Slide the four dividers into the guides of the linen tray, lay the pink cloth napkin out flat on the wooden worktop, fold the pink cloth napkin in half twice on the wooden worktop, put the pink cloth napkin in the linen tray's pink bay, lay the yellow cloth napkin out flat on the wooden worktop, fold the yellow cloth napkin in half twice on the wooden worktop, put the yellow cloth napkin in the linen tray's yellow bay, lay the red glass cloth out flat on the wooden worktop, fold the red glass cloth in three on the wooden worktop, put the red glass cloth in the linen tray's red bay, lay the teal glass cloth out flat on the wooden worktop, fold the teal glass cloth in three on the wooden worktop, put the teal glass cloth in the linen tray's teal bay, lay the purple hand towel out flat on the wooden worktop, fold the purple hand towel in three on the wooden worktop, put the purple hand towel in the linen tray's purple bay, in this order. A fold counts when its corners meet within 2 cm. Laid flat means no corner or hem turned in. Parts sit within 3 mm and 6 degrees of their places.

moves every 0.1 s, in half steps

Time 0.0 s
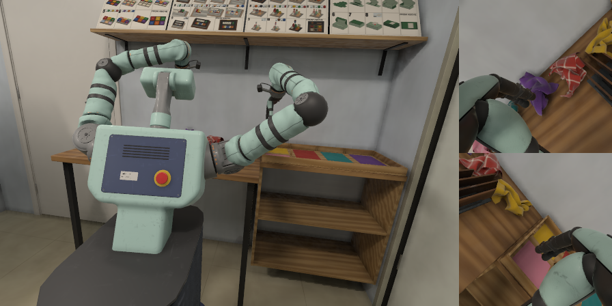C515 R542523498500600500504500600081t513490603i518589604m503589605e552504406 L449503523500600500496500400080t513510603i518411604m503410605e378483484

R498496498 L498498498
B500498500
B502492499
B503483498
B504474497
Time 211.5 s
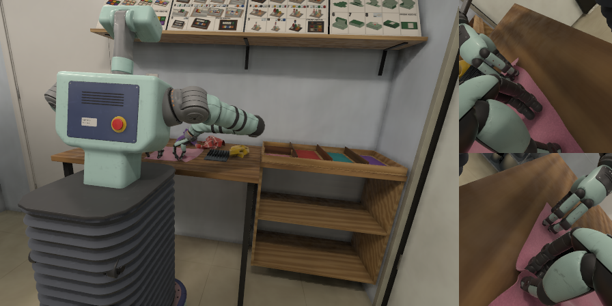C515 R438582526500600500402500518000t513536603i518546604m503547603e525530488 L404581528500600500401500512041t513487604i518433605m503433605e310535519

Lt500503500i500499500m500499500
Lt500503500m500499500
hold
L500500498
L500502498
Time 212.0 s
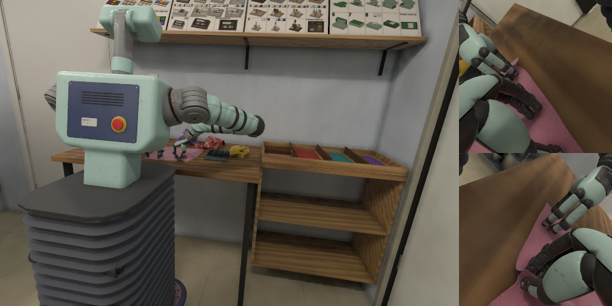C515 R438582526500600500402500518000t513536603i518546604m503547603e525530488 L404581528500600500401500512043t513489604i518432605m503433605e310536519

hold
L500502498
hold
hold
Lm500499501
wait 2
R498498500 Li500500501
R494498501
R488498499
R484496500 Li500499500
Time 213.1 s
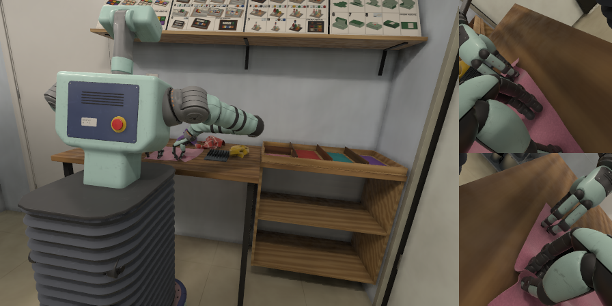C515 R437582526500600500402500518000t513536603i517546604m503547603e524530489 L404581528501600500401501512043t513489604i518433606m503433605e310536519

R484496502 Lm500498500
R488496501t501510496
R490496501
R492496499 Li500499500
hold
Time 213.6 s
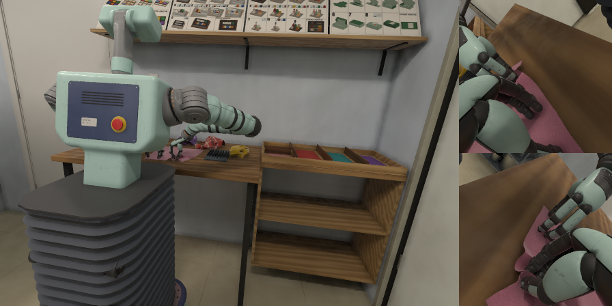C515 R433581527500600500402500518000t513536603i517547604m503547603e521531491 L404581528501600500401501512044t513489604i518433606m503432605e310536519

R498498498
hold
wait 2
Lt500495500i500503500m500501500
Lt501485498i500509499m500505499
L500500500t502476495i500516497m500508498
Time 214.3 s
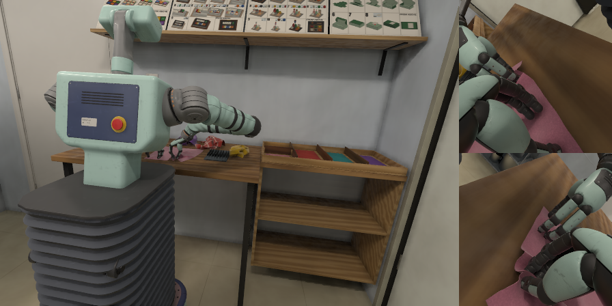C515 R433581527500600501402500518000t513536603i517547604m503547603e521531491 L404581528501600500401501512041t513487604i518433605m503433605e310536519

Lt502478495i500515497m500509499
L500500498t501488497i500510498m500507499
Lt500499500i500503500m500505500
L500500496t499505502i500499501
Lt499506503m500501501
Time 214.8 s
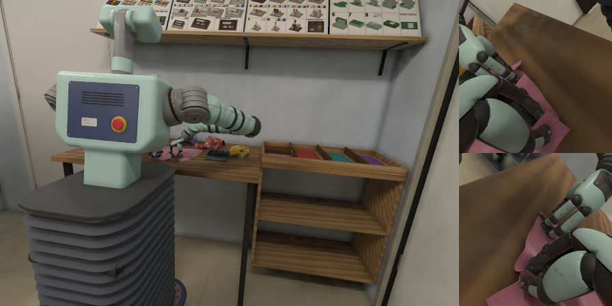C515 R433581527500600501402500518000t513536603i517547604m503547603e521531491 L404582528500600500401500512007t514466601i518450603m503443603e310536519

L498502498t499506502i500497501
Lt499505502i500497502
Lm500500501
Lt500504501i500497501
L500502498t500504501i500496501m500499501
Lt500507501i500493501m500497501
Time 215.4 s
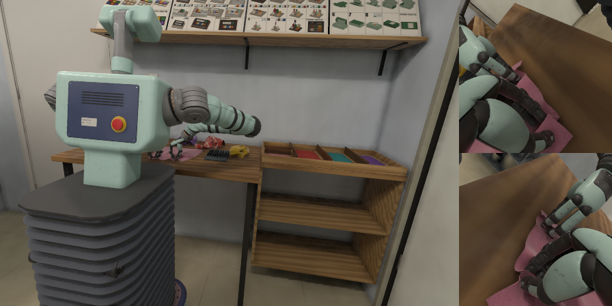C515 R433581527500600501402500518000t513536603i517547604m503547603e521531491 L404581528501600500401500512013t513472603i518449604m503444604e310536519

Lt500509501i500491501m500495501
L498500498t500509501
Lt500509501i500492501m500495501
L500502500t500507501i500494501m500496501
Lt500506501i500495501
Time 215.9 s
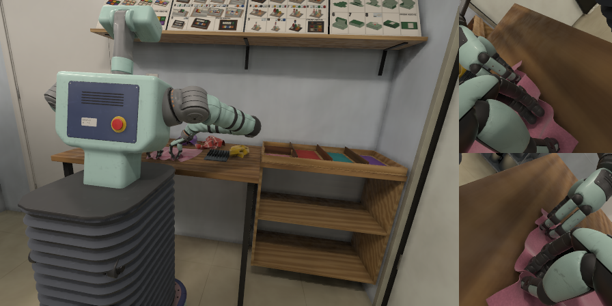C515 R433581527500600501402500518000t513536603i517547604m503547603e521531491 L404581528501600500401500512029t513482604i517440605m503440605e310536519

L500502498t500502501
L500500498t500495500i500501500m500501500
Lt501485497i500508499m500505499
Lt502477494i500514497m500508498
Lt502479493i500514496m500508498
